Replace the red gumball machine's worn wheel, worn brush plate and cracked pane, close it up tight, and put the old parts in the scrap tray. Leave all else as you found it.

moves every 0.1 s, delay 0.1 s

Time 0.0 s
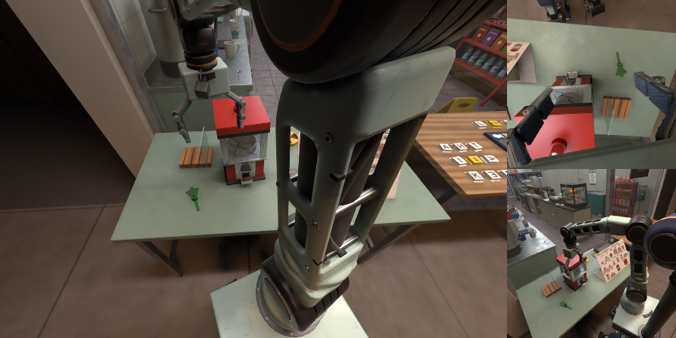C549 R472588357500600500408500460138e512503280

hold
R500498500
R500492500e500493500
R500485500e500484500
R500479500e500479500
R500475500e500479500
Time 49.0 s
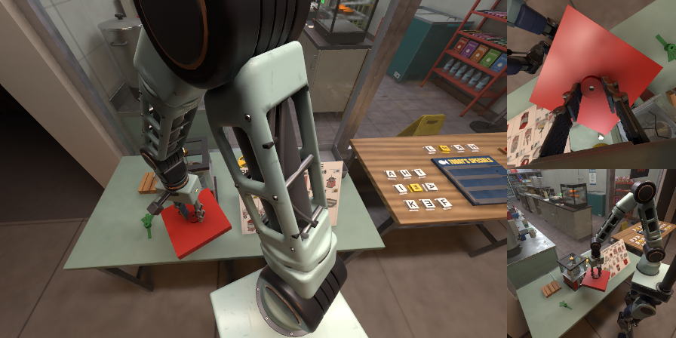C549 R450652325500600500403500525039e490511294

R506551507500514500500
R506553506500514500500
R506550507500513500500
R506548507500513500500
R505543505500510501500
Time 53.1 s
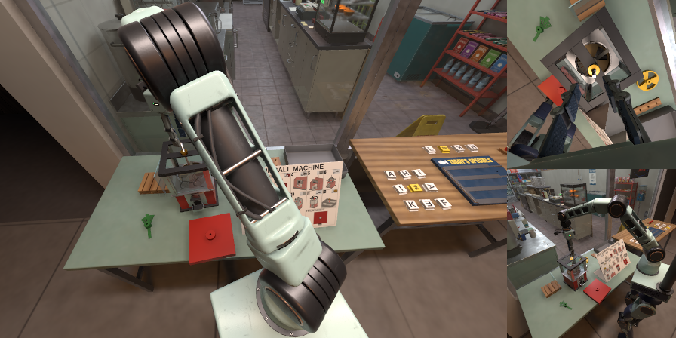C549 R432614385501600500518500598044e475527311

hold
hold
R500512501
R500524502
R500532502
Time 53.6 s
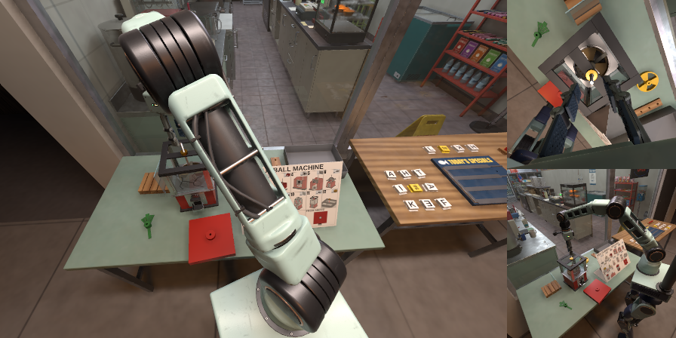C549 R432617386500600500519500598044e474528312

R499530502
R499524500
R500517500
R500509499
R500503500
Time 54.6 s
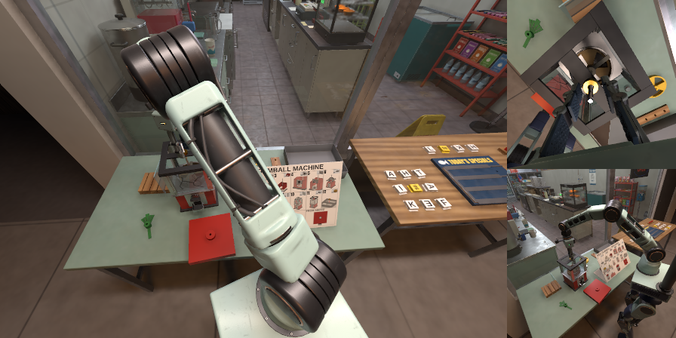C549 R432630386500600500519500598027e472531314

hold
hold
hold
hold
R500500501501475500500
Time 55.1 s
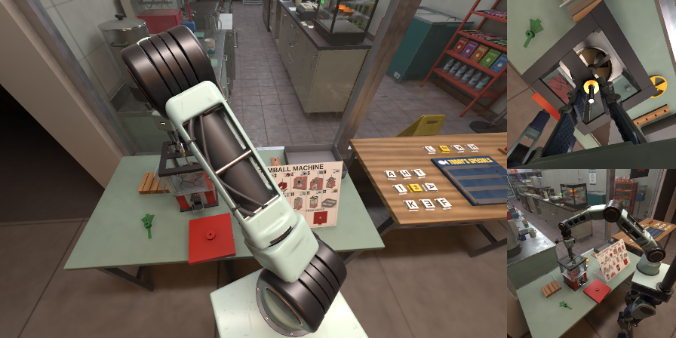C549 R432630386500600500519500598025e472531314

R500500501500450500500
R500500501500440500500
R500500501500440500500
R500500501500440500500
R500500501500439500500
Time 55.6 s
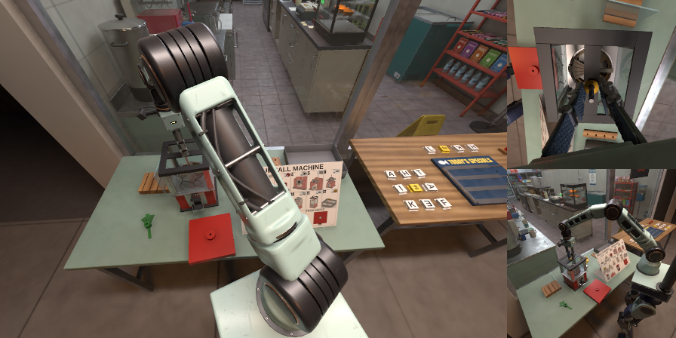C549 R431630387500600500433500574025e478530318

R500500500500440500500
R501500500500440500500
R501500500500440500500
R501500500499440500500
R501500500499440499500e514504512
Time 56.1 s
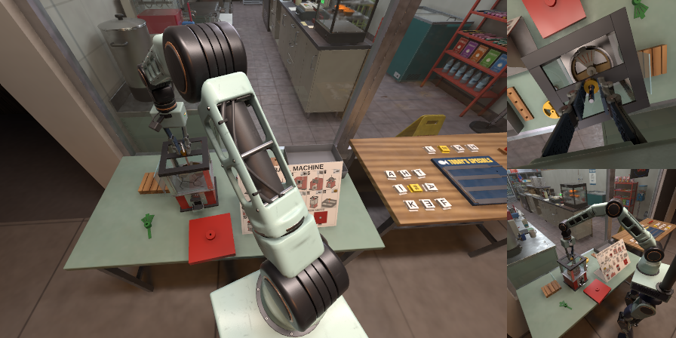C549 R430630386500600501404500471025e484530323

R501500500500441500500
R501500500500440500500
R501500500500440499500
R501500500500440499500
R501500500500440500500
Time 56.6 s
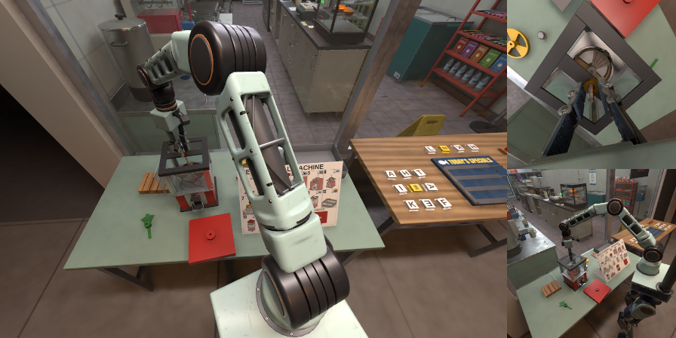C549 R430630386500600500484500401025e491531328

R501500500499440500500
R501500500499440499500
R501500500500440499500
R501499501500440500500
R501500501500440500500
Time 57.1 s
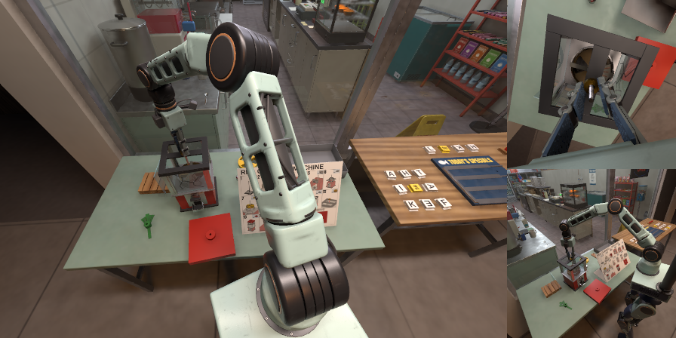C549 R431630385500600500583500444025e497534333

R501500501500441500500
R501500501500440500500
R501500501500444500500
R501500501500466500500
R501500501500487500500
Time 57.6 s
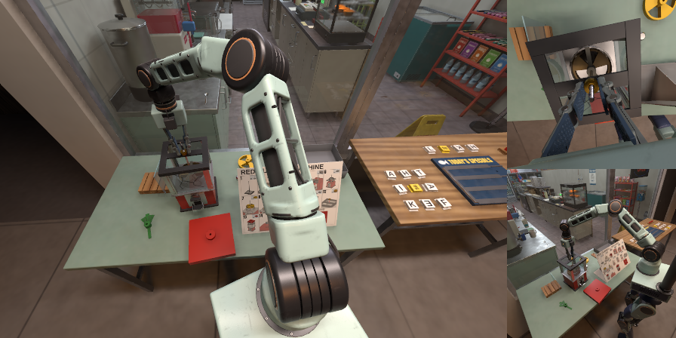C549 R431630385500600500590500543025e501538337

hold
hold
R501500501500503500515e501502502
R501500501500508500511
R500500500500528500500
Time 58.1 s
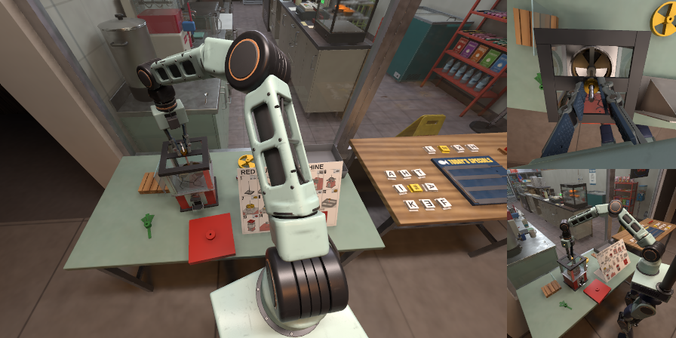C549 R432630386500600500589500545032e502538338

R498500498500548500500
R499500499500557500500
R500500500500559500500
R500500500500558500500
R500499500500558500500
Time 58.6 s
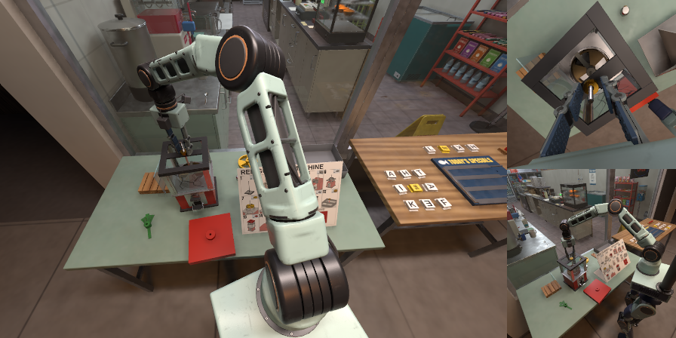C549 R431630385500600500590500456036e496534333

R500499500500559500500
R500499500500559500500
R500500500500559500500
R500501500500559500500
R500500500500558500500
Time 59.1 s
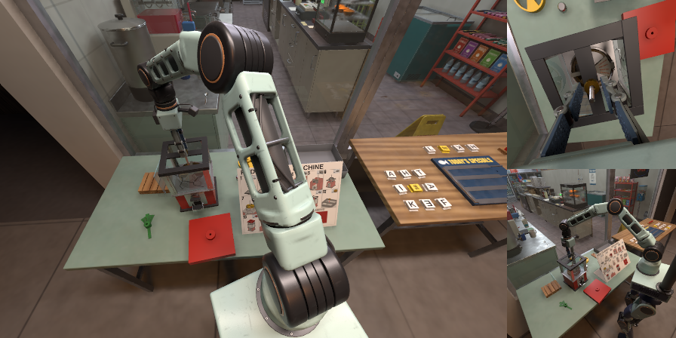C549 R431630386500600500511500401036e491532328

R500500500500558500500
R500500500500558500500e491498494
R500500500500559500500
R500499500500559500500
R499499500500558500500
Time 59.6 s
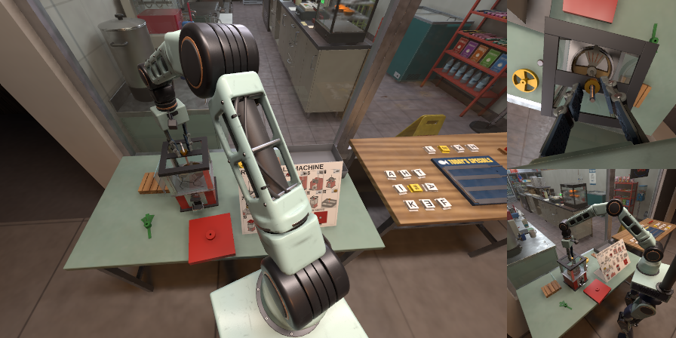C549 R431630386500600500410500455036e484530323

R499500500500558500500
R500501500500558500500
R500500500500560500500
R500500500500560500500
R500500500500558500500
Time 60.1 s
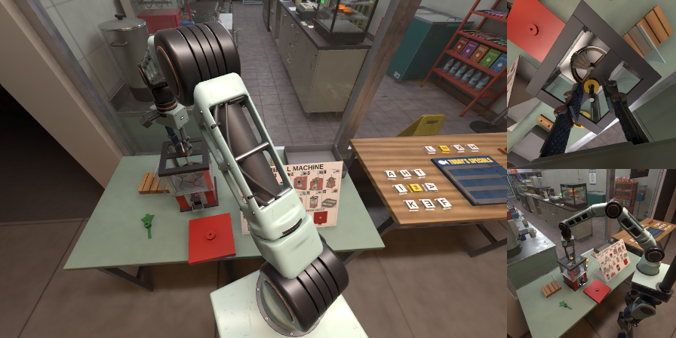C549 R431630387500600500420500560036e478530318

R501500500500558500500
R501500500500559500500
R500500500500556500464
R500500500500536499500
R500500500500511499500
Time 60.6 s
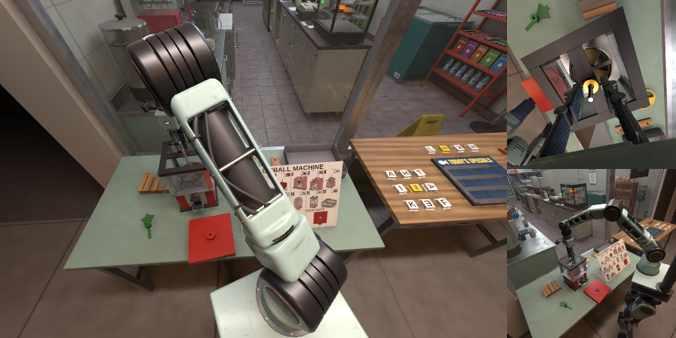C549 R432630386500600500511500599032e473531314

R500500501500479500500
R500500501500453500500
R500500501500441500500
R500500500500440500500
R500500500500441501500
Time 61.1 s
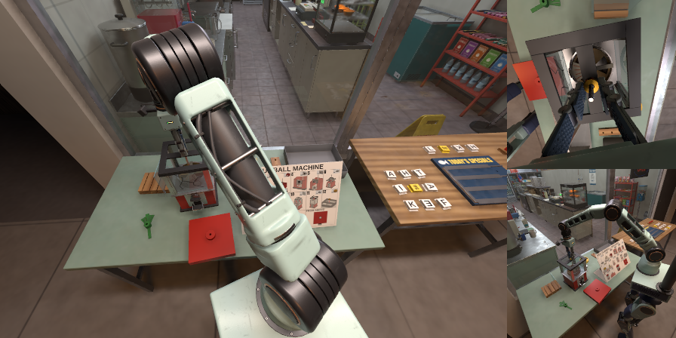C549 R431630387501600500450500587025e477530317

R500501500499441500500
R500501500499440500500
R500501500500441500500e514501511
R500501499500439500500
R501501499499441500500
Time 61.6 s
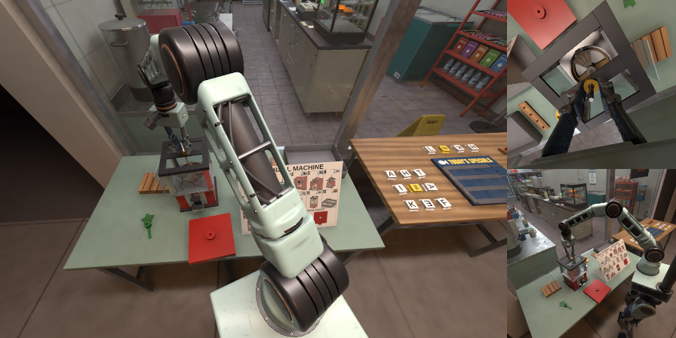C549 R430630387500600501400500493025e484530322

R501501499499441500500
R501501499499439500500
R501501499500441499500
R502501500500441499500
R502501500499439499500
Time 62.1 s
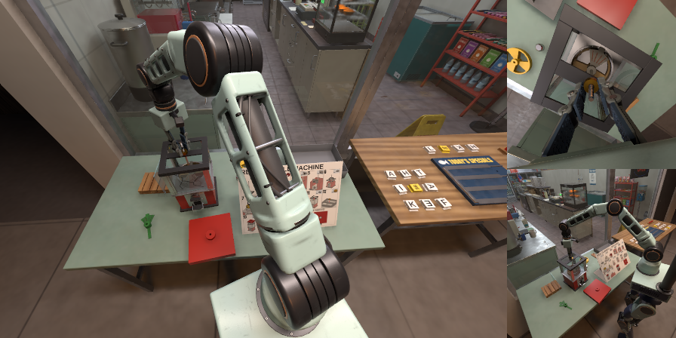C549 R430630386500600501463500407025e490531327

R502501501499441499500
R502501501500441500500
R502501501500441500500
R502501502500440500500
R501501502500440500500
